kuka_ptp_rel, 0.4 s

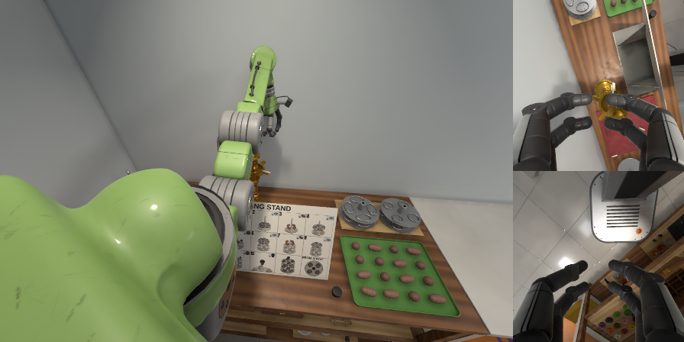R joints -10 -46 10 123 147 105 67, 193 -176 808, 0 0 -100, 0 100 0, 29, tips 18 -23 147, 18 23 146, -18 23 146, -18 -23 147. L joints 40 73 28 10 73 -151 53, 575 552 1231, 7 -16 -98, -90 -44 1, 16, tips 18 16 131, 18 -16 131, -18 -16 131, -18 16 131. Torso joints 800. Base. Head 50 42. Camera 88 65 1653, 48 57 -67, 77 -64 0

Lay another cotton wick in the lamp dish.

R: PTP_REL {A1 0.55, A2 -0.27, A3 0.99, A4 -0.70, A5 0.00, A6 0.14, A7 -0.62}
L: PTP_REL {A1 10.28, A2 -7.13, A3 5.41, A4 3.46, A5 -0.05, A6 2.08, A7 12.06}
